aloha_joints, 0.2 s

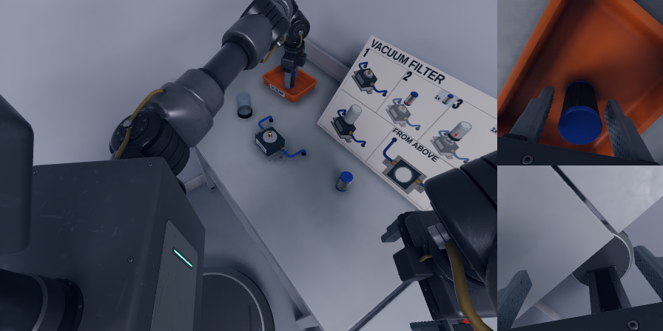R joints 129 -6 -104 90 -72 39 -173, 455 43 1109, 0 0 -100, 0 -100 0, 110. L joints 103 52 131 39 58 43 139, 405 797 883, 0 0 -100, 50 86 0, 55. Torso joints 700. Base. Camera 248 -18 1524, -3 56 -83, 100 -4 -6
[1.797, 0.904, 2.287, 0.682, 1.019, 0.759, 2.427, 0.50, 2.254, -0.104, -1.812, 1.565, -1.251, 0.680, -3.016, 1.00, 0.700, 0.000, 0.000, 0.000]

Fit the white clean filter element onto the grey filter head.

[1.832, 0.898, 2.260, 0.694, 1.029, 0.769, 2.428, 0.50, 2.253, -0.103, -1.811, 1.566, -1.251, 0.680, -3.015, 1.00, 0.701, 0.000, 0.000, 0.000]
